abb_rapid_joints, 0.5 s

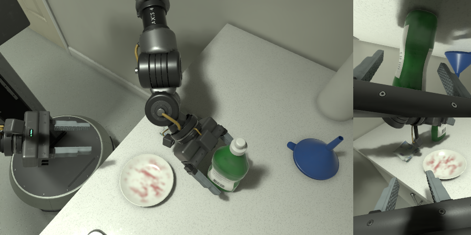R joints 64 32 -75 130 -33 -51 -86, 507 5 111, 61 68 -41, 74 -67 -1, 50. L joints 90 18 -109 73 -30 -40 130, 808 140 72, 87 -3 -50, 4 100 1, 99. Torso joints 737. Camera 824 -94 651, -29 42 -86, 82 57 1
T_ROB_R: MoveAbsJ [64.0,32.3,-74.9,129.8,-32.9,-50.6,-86.3], vmax, fine, tool0;
T_ROB_R: g_MoveTo 50.2;
T_ROB_L: MoveAbsJ [90.2,17.6,-109.1,72.6,-30.0,-40.4,129.6], vmax, fine, tool0;
T_ROB_L: g_MoveTo 99.2;
Set_torso [736.8];

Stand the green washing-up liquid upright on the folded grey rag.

T_ROB_L: MoveAbsJ [90.2,17.5,-109.1,72.4,-30.0,-40.3,129.5], vmax, fine, tool0;
T_ROB_L: g_MoveTo 40.0;
